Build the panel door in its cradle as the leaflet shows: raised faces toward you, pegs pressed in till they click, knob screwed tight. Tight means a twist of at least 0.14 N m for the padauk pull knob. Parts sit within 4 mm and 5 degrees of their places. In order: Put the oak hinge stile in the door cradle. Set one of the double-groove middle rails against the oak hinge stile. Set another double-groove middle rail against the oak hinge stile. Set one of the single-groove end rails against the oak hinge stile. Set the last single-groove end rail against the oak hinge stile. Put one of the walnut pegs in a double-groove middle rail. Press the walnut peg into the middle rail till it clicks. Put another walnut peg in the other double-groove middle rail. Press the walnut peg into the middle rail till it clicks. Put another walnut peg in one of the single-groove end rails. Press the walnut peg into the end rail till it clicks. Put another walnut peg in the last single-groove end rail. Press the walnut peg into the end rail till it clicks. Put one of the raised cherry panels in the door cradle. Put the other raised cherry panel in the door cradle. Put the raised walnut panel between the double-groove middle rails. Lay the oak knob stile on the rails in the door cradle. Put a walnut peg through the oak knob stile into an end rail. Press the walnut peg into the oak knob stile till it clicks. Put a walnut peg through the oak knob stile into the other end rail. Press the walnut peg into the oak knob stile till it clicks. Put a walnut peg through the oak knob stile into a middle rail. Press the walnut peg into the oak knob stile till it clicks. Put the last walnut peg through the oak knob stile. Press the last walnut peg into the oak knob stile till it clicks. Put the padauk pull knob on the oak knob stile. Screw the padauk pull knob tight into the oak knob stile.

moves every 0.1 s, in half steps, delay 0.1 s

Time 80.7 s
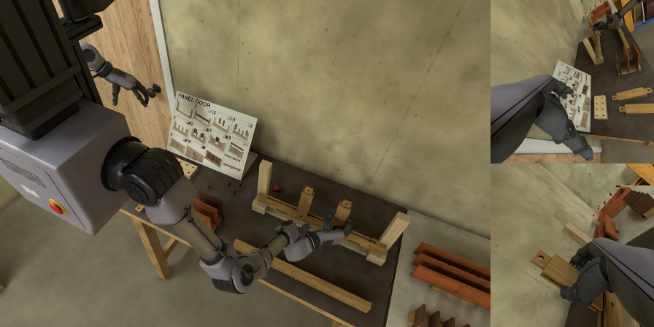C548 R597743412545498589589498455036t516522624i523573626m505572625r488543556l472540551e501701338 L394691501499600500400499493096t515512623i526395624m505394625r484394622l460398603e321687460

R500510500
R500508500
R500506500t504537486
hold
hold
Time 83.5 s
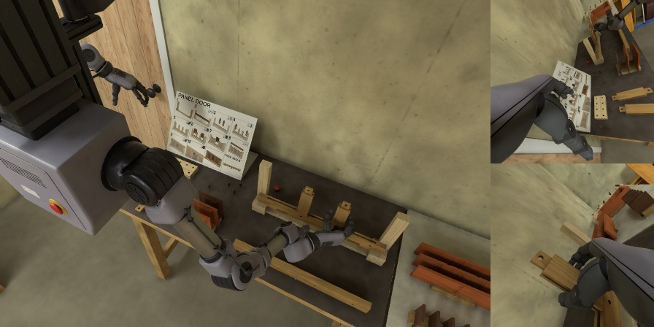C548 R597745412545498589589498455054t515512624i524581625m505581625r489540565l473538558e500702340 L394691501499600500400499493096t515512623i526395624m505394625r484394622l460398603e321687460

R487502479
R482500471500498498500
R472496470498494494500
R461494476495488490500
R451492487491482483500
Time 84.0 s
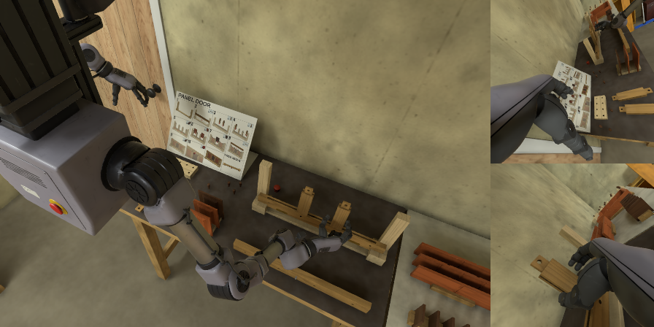C548 R590744405540499591591494460054t515512624i524581625m505581625r489540566l473537559e497701331 L394691501499600500400499493096t515512623i526395624m505394625r484394622l460398603e321687460

R444488501489478479500
R435486512489472475500
R433484516488470473500
R431484516488470473500
R433484516488470473500
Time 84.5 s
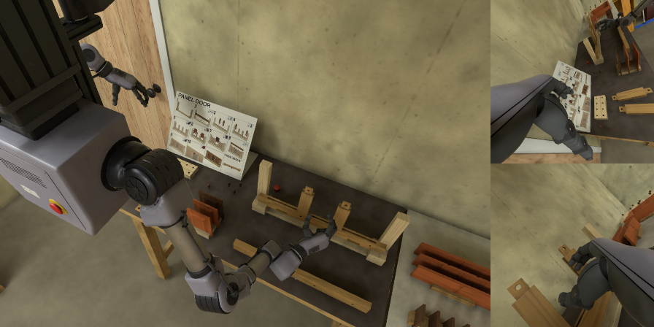C548 R572741408517504598594469485054t515512624i524581625m505581625r489540566l473537559e490702324 L394691501499600500400499493096t515512623i526395624m505394625r484394622l460398603e321687460

R429484518488470473500
R429482518488468471500
R431482518488468471500
R429482520486466471500
R431484520486466471500
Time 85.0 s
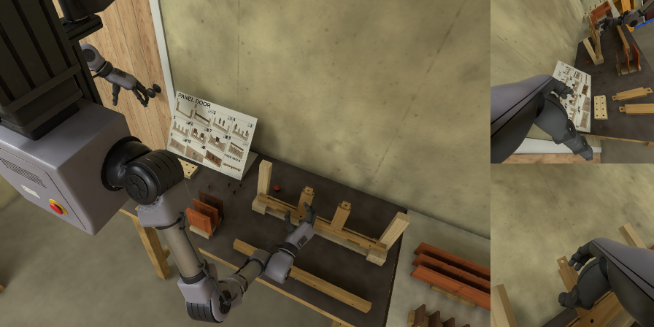C548 R554737413493515599584448513054t515512624i524581625m505581625r489540566l473537559e487701320 L394691501499600500400499493096t515512623i526395624m505394625r484394622l460398603e321687460

R435484518484466469500
R441486519484466469500
R443488519484464469500
R445488521486464469500
R445488521486464469500
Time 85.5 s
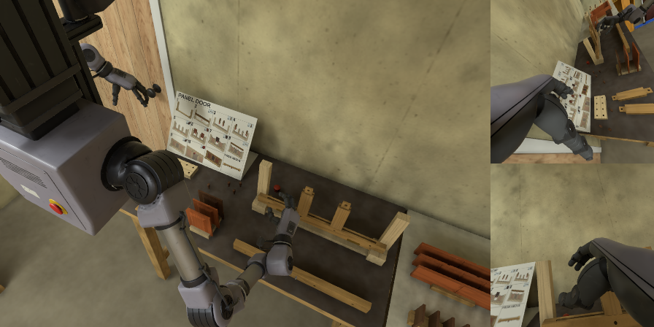C548 R535734418470535589557432546054t515512624i524581625m505581625r489540566l473537559e489698315 L394691501499600500400499493096t515512623i526395624m505394625r484394622l460398603e321687460

R445490521484464469500
R445490521484464469500
R445488521484464469500
R443488523484464469500
R443488523484464469500
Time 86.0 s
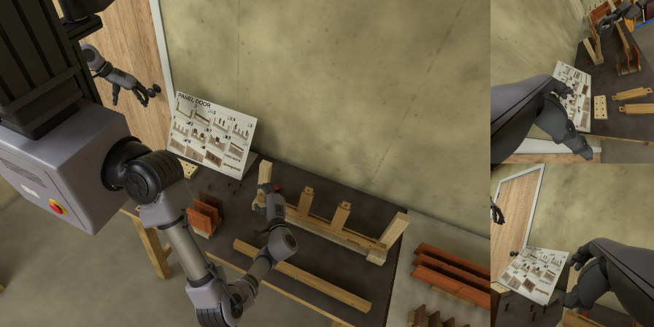C548 R519733423457558569517430569054t515512624i524581625m505581625r489540566l473537559e494694314 L394691501499600500400499493096t515512623i526395624m505394625r484394622l460398603e321687460

R445488523486466469500
R449488521486468473500
R455490517487472477500
R467494512491480481500
R479496509495488488500
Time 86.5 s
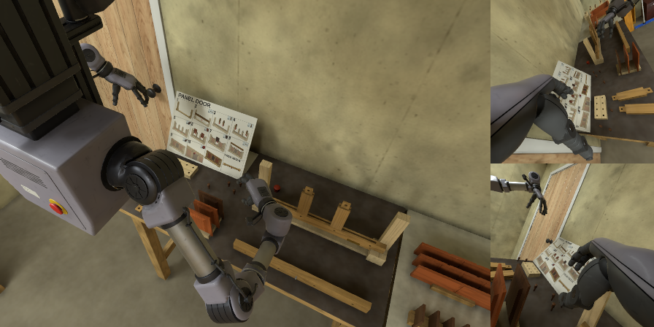C548 R505731427458577548480440578054t515512624i524581625m505581625r489540566l473537559e500693317 L394691501499600500400499493096t515512623i526395624m505394625r484394622l460398603e321687460

R490496505496492494500
hold
hold
hold
hold
B499504500
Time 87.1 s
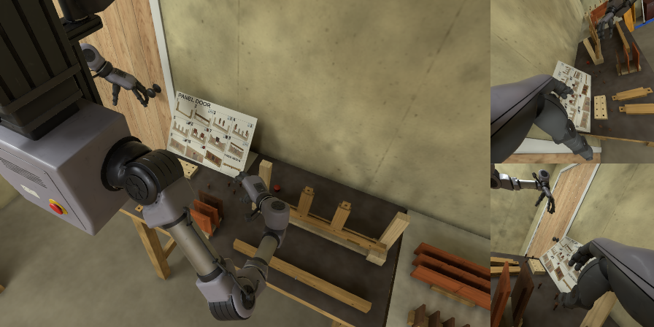C548 R503731428459580544474443578054t515512624i524581625m505581625r489540566l473537559e501693319 L394691501499600500400499493096t515512623i526395624m505394625r484394622l460398603e321687460

B496514500
B492527500
B488540499
B485549499
B483556499
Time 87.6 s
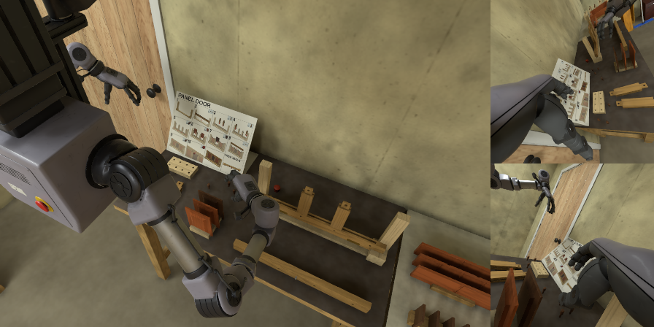C548 R490730430459580544474443578054t515512624i524581625m505581625r489540566l473537559e484693321 L380691503499600500400499493096t515512623i526395624m505394625r484394622l460398603e305687463

B483558499
B484557499
B485551499
B487542499
B490532499
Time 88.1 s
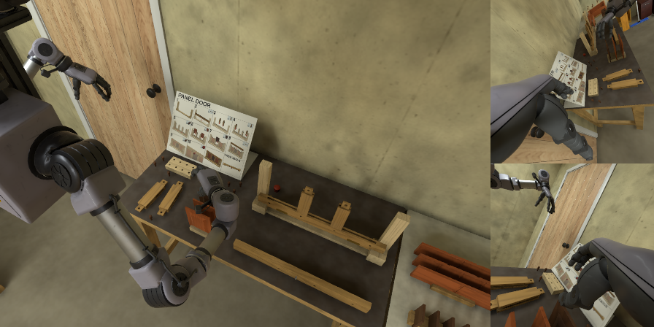C548 R461731435459580545474443578054t515512624i524581625m505581625r489540566l473537559e459693325 L352691509499600500400499493096t515512623i526395624m505394625r484394622l460398603e279687467

B495519500
hold
hold
hold
hold
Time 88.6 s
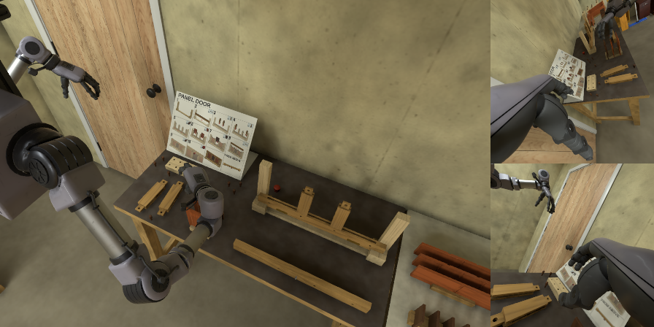C548 R452731437459580545474443578054t515512624i524581625m505581625r489540566l473537559e449693327 L343691510499600500400499494096t515512623i526395624m505394625r484394622l460398603e270687469

hold
hold
R494504504498498498500
R485510509498494496500
R473518516496490492500
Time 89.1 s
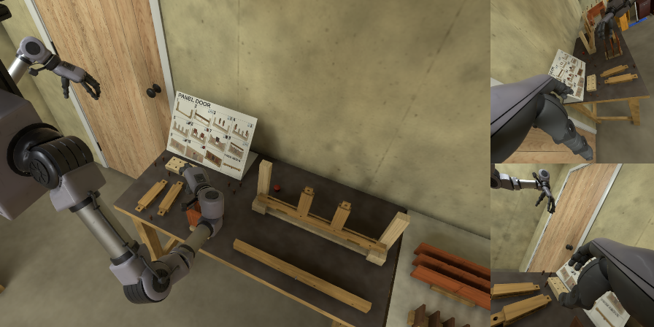C548 R451731437459580543473444578054t515512624i524581625m505581625r489540566l473537559e449694328 L343691510499600500400499494096t515512623i526395624m505394625r484394622l460398603e270687469

R463526522493486488500
R452534527491482483500
R444540533491478479500
R440544535489476477500
R442544533487476479500
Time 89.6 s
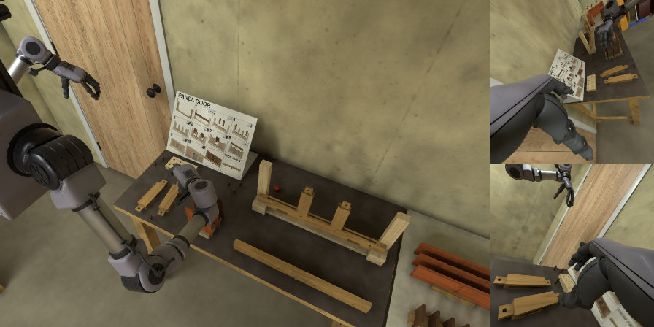C548 R440740443465588533455453576054t515512624i524581625m505581625r489540566l473537559e442703338 L343691510499600500400499494096t515512623i526395624m505394625r484394622l460398603e270687469

R442546533487474479500
R440548533487474477500
R438550530487474477500
R440552531487474477500
R440552531487474477500
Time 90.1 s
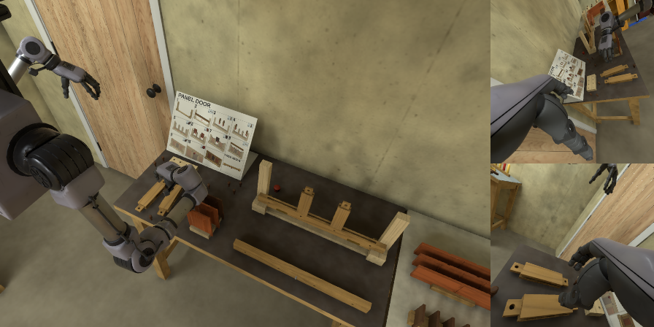C548 R425753451479596515430474567054t515512624i524581625m505581625r489540566l473537559e428712356 L343691510499600500400499494096t515512623i526395624m505394625r484394622l460398603e270687469

R440552531487474477500
R448546527489476479500
R457538523491480481500
R471526514495488488500
R484516507496492494500
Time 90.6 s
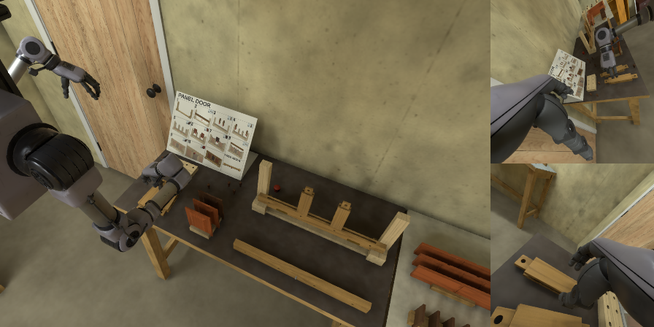C548 R410767459497600502414496550054t515512624i524581625m505581625r489540566l473537559e413715374 L343691510499600500400499494096t515512623i526395624m505394625r484394622l460398603e270687469

R494508504498496496500
hold
hold
R500500498
hold
hold
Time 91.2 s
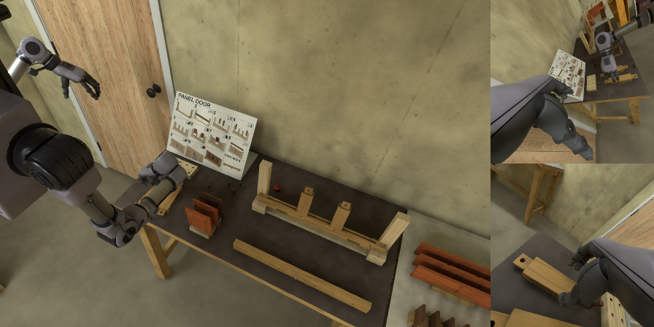C548 R408769460500600500412500547054t515512624i524581625m505581625r489540566l473537559e410715376 L343691510499600500400499494096t515512623i526395624m505394625r484394622l460398603e270687469

R502500500
hold
hold
hold
R500508500
R500518500
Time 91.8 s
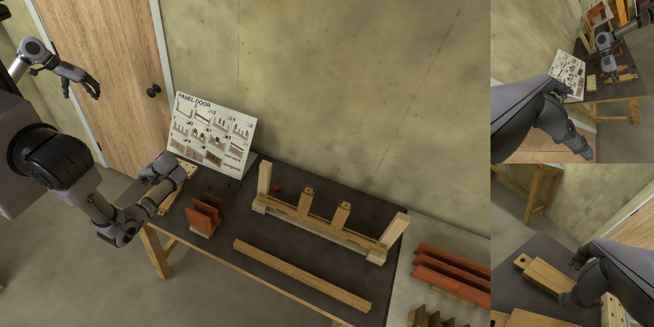C548 R408769460500600500412500547054t515512624i524581625m505581625r489540566l473537559e410715376 L343691510499600500400499494096t515512623i526395624m505394625r484394622l460398603e270687469

R500528500
R500536500
R500538500
R500532500
R500524500
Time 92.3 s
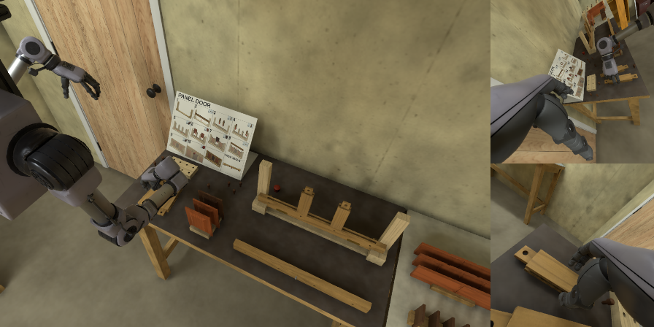C548 R409778460500600500412500547054t515512624i524581625m505581625r489540566l473537559e411715377 L343691510499600500400499494096t515512623i526395624m505394625r484394622l460398603e270687469

R500514500
R500506500
hold
hold
Rt500502500i500498500m500498500
Rt500506500i500495500m500495500
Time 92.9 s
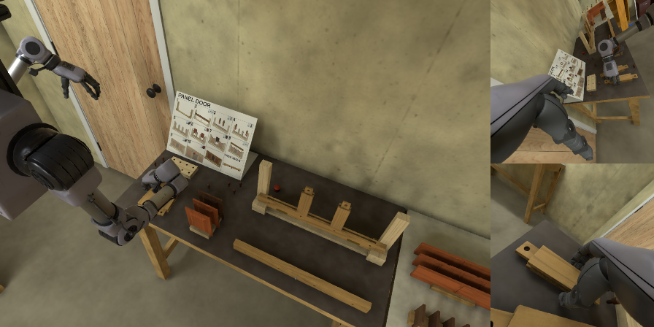C548 R409780460500600500412500547054t515512624i524581625m505581625r489540566l473537559e411715377 L343691510499600500400499494096t515512623i526395624m505394625r484394622l460398603e270687469

Rt500509500i499492500m500492500
Rt500511500i499490500m500490500
Rt500510500i499489500m500489500
Rt501504499i500497499m500497499
Rt502520495i499492497m500492496r500500498l500500498
